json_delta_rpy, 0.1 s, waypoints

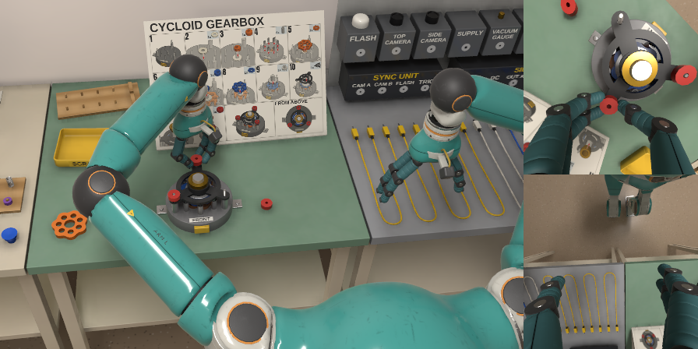R 346 -136 205, 0 0 -100, 0 100 0, 126, tips 0 -75 146, 12 74 147, -12 74 147. L 580 277 94, 2 -2 -100, -56 83 -3, 16, tips 0 17 145, 12 -16 147, -12 -16 146. Base. Camera -418 302 1081, 68 -12 -72, -13 -99 4

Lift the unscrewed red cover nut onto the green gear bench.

{"right": {"position": {"x": 0.0, "y": -0.1, "z": 0.0}}, "left": {"position": {"x": 3.6, "y": -0.8, "z": 21.2}, "rotation": {"roll": 0.0, "pitch": 0.1, "yaw": -22.8}, "grip": 0.01, "thumb": {"thumb_x": 0.0, "thumb_y": -16.6, "thumb_z": -7.4}, "index": {"index_x": 0.0, "index_y": 11.9, "index_z": -4.8}, "middle": {"middle_x": 0.0, "middle_y": 11.2, "middle_z": -4.2}}, "base": {"forward": 0.3, "left": -0.1, "turn_left": 0.0}}
